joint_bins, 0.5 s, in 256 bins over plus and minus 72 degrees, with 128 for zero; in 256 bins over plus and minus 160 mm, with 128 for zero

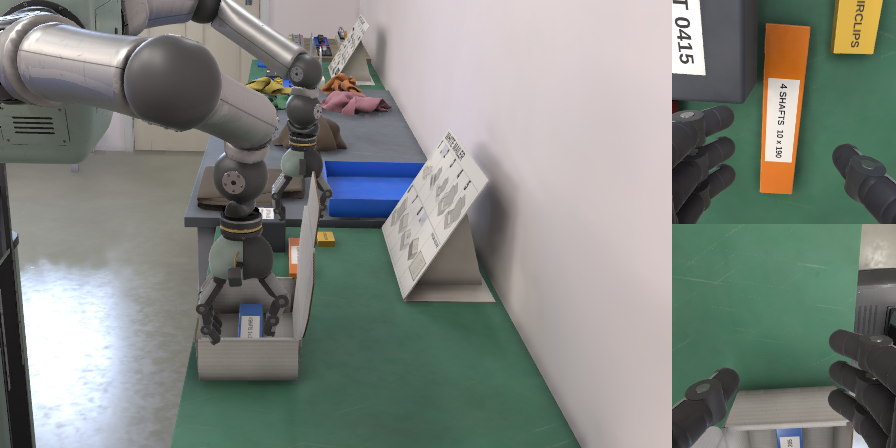R joints 101 55 -121 135 -70 -11 -14, 357 -250 168, 1 0 -100, -100 -1 -1, 61, tips 0 -40 144, 23 38 146, 0 39 147, -23 38 146. L joints 96 65 -123 99 -63 -2 -58, 466 424 112, 0 0 -100, 100 -2 0, 66, tips 0 43 145, 23 -41 146, 0 -41 146, -23 -41 146. Torso joints 798. Base. Camera 392 -1400 758, 8 93 -35, 100 -7 4

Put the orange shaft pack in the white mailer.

128 128 128 128 128 128 128 123 128 128 128 128 128 128 128 128 128 128 128 128 111 117 128 121 142 122 133 136 128 128 128 128 128 128 128 128 128 128 128 128 128 128 128 128
